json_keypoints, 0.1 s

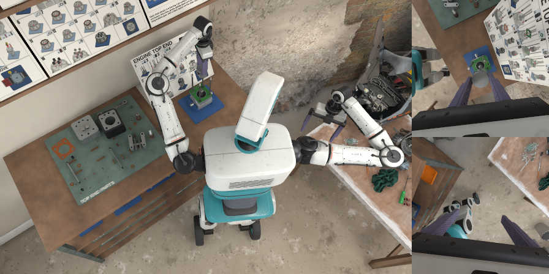R 197 -388 179, -18 10 -98, -50 -87 0, 128. L 524 127 314, 0 0 -100, 97 26 0, 50. Base. Camera -411 228 1465, 44 -6 -89, -10 -99 2
{"right": {"points": [217.8, -400.3, 296.4, 233.4, -324.0, 178.9, 159.6, -452.3, 178.9]}, "left": {"points": [523.7, 126.7, 434.3, 557.8, 136.3, 314.4, 489.8, 118.1, 314.3]}, "base": [0.0, 0.0, 0.000]}

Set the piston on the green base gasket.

{"right": {"points": [217.7, -400.2, 296.5, 233.3, -323.9, 179.0, 159.6, -452.2, 179.1]}, "left": {"points": [523.1, 127.7, 415.8, 552.4, 136.0, 295.9, 494.0, 120.3, 295.8]}, "base": [-0.1, 0.0, 0.000]}
